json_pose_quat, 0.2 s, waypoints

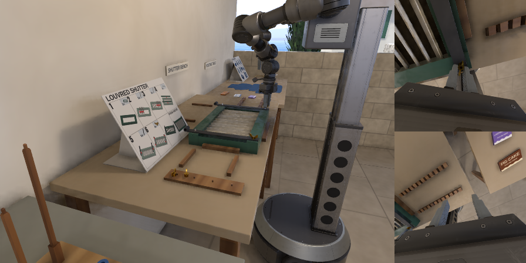R 371 -472 240, 0 0 -100, -29 -96 0, 54. L 278 -40 84, 0 0 -100, -50 -86 0, 14. Base. Camera 189 1357 446, 32 -87 -37, -94 -34 0
{"right": {"position": [0.371, -0.472, 0.240], "rotation": [0.002, -0.989, 0.147, -0.002], "gripper": 0.054}, "left": {"position": [0.278, -0.040, 0.084], "rotation": [0.000, 0.965, -0.261, -0.002], "gripper": 0.014}, "base": [0.000, 0.000, 0.000]}

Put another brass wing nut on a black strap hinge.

{"left": {"position": [0.282, -0.036, 0.083], "gripper": 0.000}}
